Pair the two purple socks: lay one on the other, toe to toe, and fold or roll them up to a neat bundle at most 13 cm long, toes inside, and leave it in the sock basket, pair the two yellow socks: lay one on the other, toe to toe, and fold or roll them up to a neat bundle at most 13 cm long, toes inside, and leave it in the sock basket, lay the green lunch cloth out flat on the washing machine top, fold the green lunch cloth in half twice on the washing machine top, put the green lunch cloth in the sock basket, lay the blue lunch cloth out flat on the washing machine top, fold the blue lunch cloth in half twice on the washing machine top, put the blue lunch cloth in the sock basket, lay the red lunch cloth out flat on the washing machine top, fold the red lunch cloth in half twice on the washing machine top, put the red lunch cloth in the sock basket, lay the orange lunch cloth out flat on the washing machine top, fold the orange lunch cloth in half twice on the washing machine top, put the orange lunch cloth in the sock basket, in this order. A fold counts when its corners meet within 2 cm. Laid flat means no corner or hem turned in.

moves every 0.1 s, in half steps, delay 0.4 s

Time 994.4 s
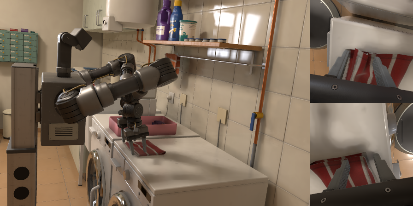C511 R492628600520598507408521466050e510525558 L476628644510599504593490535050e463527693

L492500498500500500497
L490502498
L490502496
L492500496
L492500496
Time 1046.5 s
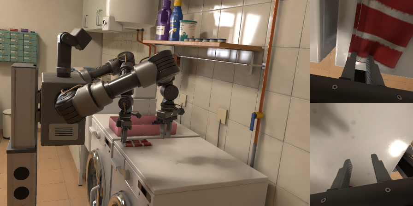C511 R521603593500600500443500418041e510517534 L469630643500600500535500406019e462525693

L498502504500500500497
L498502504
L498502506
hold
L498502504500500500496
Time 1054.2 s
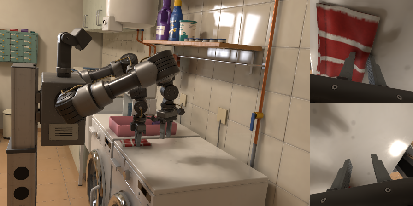C511 R521604593500600500443500418041e510517534 L488630635500600502530502405024e466528684

L498500502
hold
hold
L500500500500500500497
L500500502500500500496
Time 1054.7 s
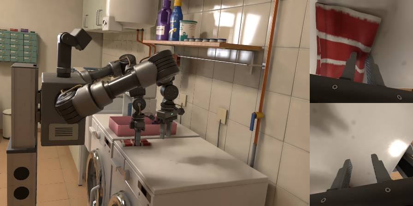C511 R521603593500600500443500418041e510517534 L488630636503600492530491405021e464529690

L500500502500500500509
hold
hold
hold
hold
hold
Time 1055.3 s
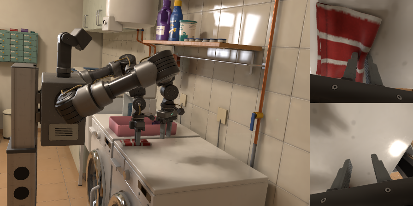C511 R521604593500600500443500418041e510517534 L488629636503600492530491405020e464529691

L498500500500500500497
L498500502502500500492
hold
L500500504504500500490
L498502504504500502494
L498502504504500502497
L498502502504500502500
L500500502
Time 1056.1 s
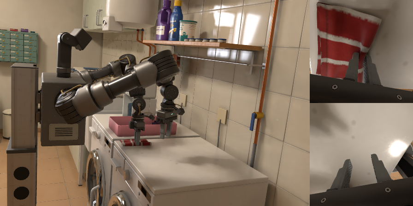C511 R521603593500600500443500418041e510517534 L487630637503600493530493405011e464528690

L498500502504500502497
L498500504504500502500
L498500504506500502497
hold
L500500502
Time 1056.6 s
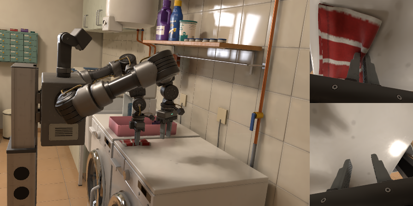C511 R521604593500600500443500418041e510517534 L487630637501600496530496405009e465528688

L500500502502500500500
hold
hold
hold
hold
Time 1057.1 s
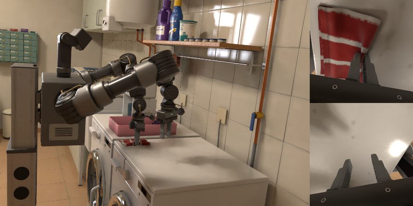C511 R521604593500600500443500418041e510517534 L487630638500600500530500405007e465527686

hold
L500496500502500500500
L498492502504500502500
L498484504508500502500
L498478506512502504500e496472472
L496474508514502504500e496468464
L496470510516502506500
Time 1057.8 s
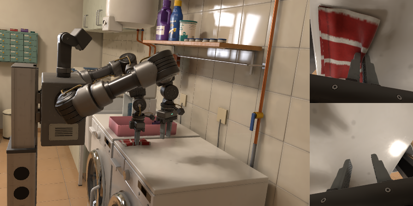C511 R521604593500600500443500418041e510517534 L487629638500600501530501405007e465526685

L496468510514502504500
L496468510514502504500
L496468512514504504500
L498466514514508504500
L500464516514512504500
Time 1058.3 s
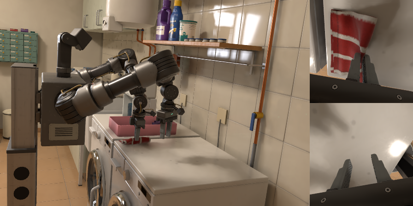C511 R521603593500600500443500418041e510517534 L486622640496599513528513405007e464519678

L500462518514516502500
L500462520514522502500
L502460522514524502500
L502462524512524502500
L504462526510526502500
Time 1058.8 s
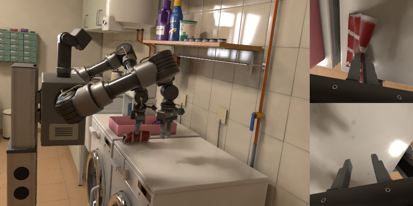C511 R521604593500600500443500418041e510517534 L486613644495597525520525405007e461512671

L506464528508528500500
L510464530508530500500
L512462536506534498500e466464510
L514462538506538498500
L516462540506540498500
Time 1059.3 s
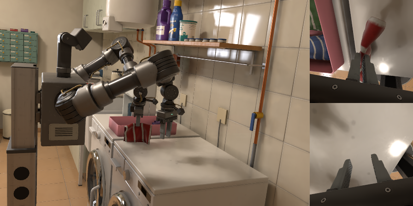C511 R521604593500600500443500418041e510517534 L487605649500594534500534406007e457506668

L518464542506540498500
L518468538506538498500
L514472532504534498500
L510478522504524500500
L506486516502516500500
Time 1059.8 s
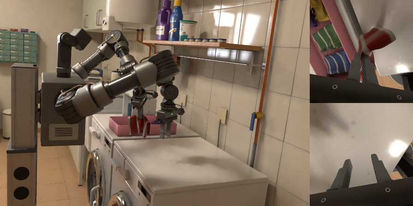C511 R521603593500600500443500418041e510517534 L490595659513592537471540413006e449497672

L504494508
hold
hold
hold
hold
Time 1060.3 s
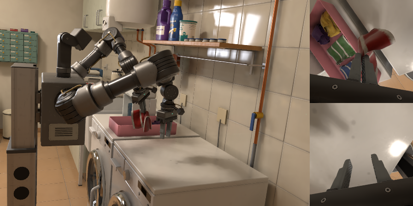C511 R521603593500600500443500418041e510517534 L493590665522591536453542423005e443494678

hold
hold
L500500500500502500500
hold
hold
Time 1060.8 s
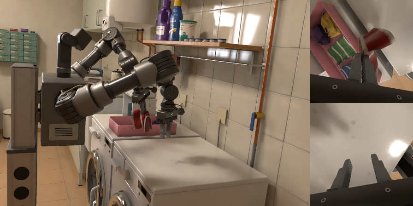C511 R521603593500600500443500418041e510517534 L493590665522591536453542423005e443494679

hold
hold
hold
hold
L504496506500504500500
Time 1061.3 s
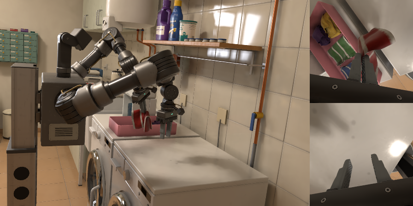C511 R521604593500600500443500418041e510517534 L493590665522591536452542423005e443494679

L508492516498508500500
L514486530496516502500
L518484542496524504500
L524480552494530506500
L528480560494532506500
L531478564494534504500e475518574
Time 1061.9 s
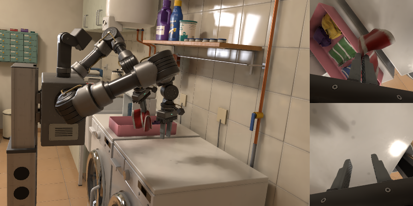C511 R521604593500600500443500418041e510517534 L494589667523591534449542425005e441493683

L531482566494534506500e479524572
L529486564494530506500e483528564
L524492562494524506500e490534554
L522496560496520506500e494532544
L523498564498518506500e498526534
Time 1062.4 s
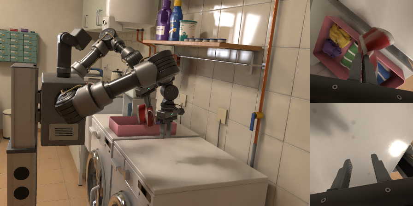C511 R521603593500600500443500418041e510517534 L501584681527594523429535439005e435497700

L523500566498518506500e502530532
L521502570496516506500e506530530
L521506572496514508500
L521506570496514508500
L518506562498512506500
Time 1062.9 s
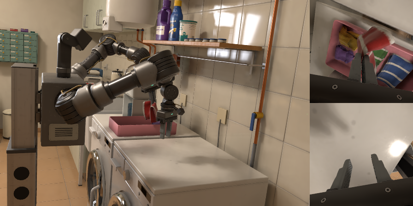C511 R521603593500600500443500418041e510517534 L507582697525596514416528454005e433504711

L514504552498510506500e518520502
L508506540498508506500e520520500
L506508526498506506500e520518498
L502512512498502506500e516514496
L498516502498500506500e514512498
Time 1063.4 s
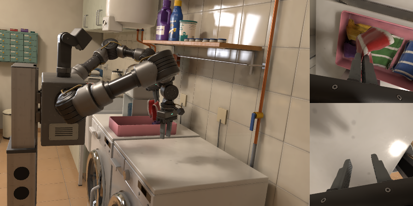C511 R521604593500600500443500418041e510517534 L512584714520598508409521463005e437510713

L494524500500500506500
L494530498500500504500
L494536498500500504500
L494536498498500504500
L492536496498500504500
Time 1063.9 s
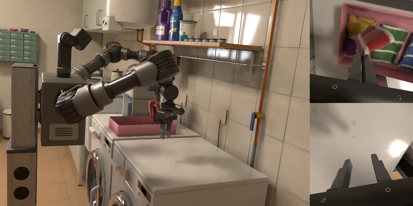C511 R521603593500600500443500418041e510517534 L513587719514599505407515466005e441514713

L492532496498500504500
L488528496498500506500
L484526494498500506500
L480526492498500506500
L476526490498500506500
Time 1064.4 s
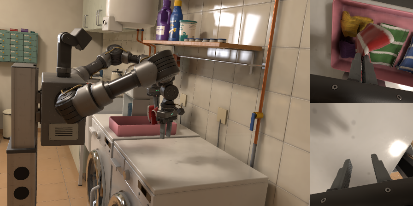C511 R521604593500600500443500418041e510517534 L511596718511599504407512466005e442518715

L474524490498500506500
L476520492498500504500
L482514494498500504500
L486510494
hold
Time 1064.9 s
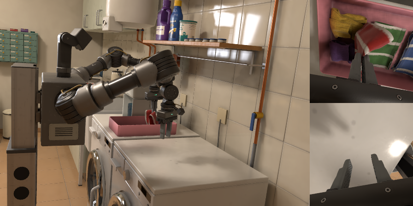C511 R521604593500600500443500418041e510517534 L507603717506600502406506466005e441521718

hold
hold
hold
hold
hold
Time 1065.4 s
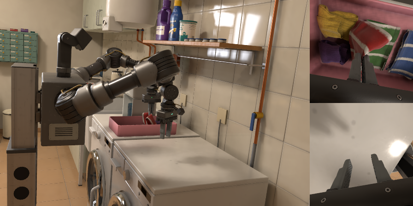C511 R521604593500600500443500418041e510517534 L503606715503600501406504465005e440521719

L496502500
L492506498
L486508496498500502500
L482512492
L480514492498500504500
L478514490
L478514492
L480512492500500502500
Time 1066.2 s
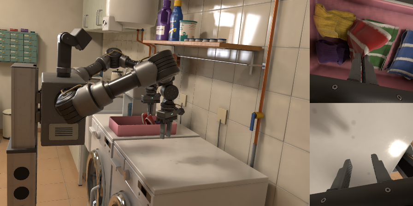C511 R521604593500600500443500418041e510517534 L501607715503600501406503465005e439522721

L484510494
L490506496
L496504498498500502500
hold
hold
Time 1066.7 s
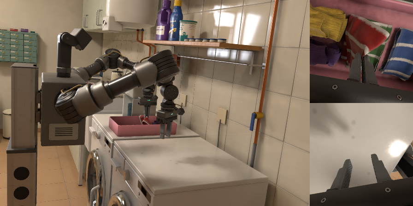C511 R521603593500600500443500418041e510517534 L496611713501600500406501465005e437523723

L498500500
hold
hold
L496500498
L492504496
L488506494
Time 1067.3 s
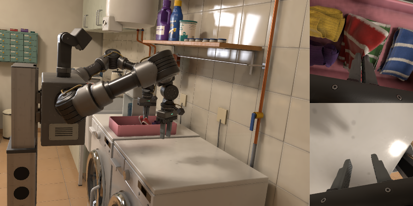C511 R521604593500600500443500418041e510517534 L495611713500600500406500465005e437524724

L482510494
L478512492
L476512492
L478510492
L480510492
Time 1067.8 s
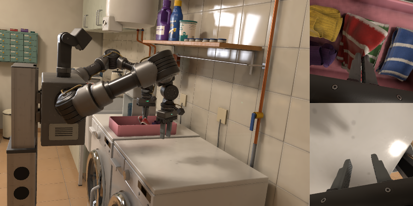C511 R521604593500600500443500418041e510517534 L494612712500600500406500465005e435524725

L484508492
L490506496
L496502498
hold
hold
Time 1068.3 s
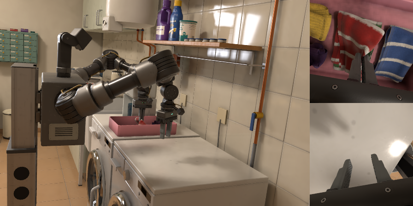C511 R521603593500600500443500418041e510517534 L488615710500600500406500465005e432525728

L498504498
L496506498
L494512498
L492514498
L492518498
L494516498
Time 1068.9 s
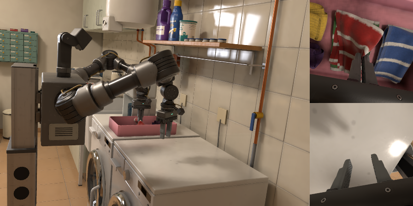C511 R521604593500600500443500418041e510517534 L487616709500600500406500465005e432526729

L496516498502500498500
L498516498502500496500
L500516500502500494500
L500514500502500492500
L500512500504500492500e490518514
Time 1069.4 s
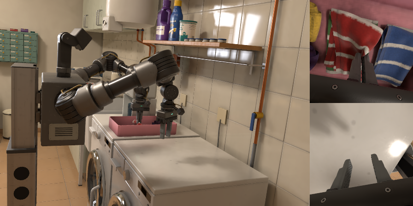C511 R521603593500600500443500418041e510517534 L486620709500600500406500466005e432528730

L500508500502500494500e492522514
Le496512508
L500502500
hold
hold
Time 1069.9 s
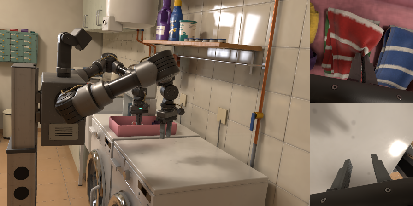C511 R521604593500600500443500418041e510517534 L485624709506600502406506466005e430532733

hold
L498500500500500500505
L494498498500500502514
L492496498
L490494496500500504518
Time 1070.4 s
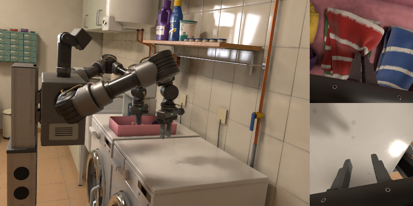C511 R521604593500600500443500418041e510517534 L486624709506600502406507466005e430532733

L490494496498500504500
L492494496498500504509
L494492498
L496490498500500500508
L498486498
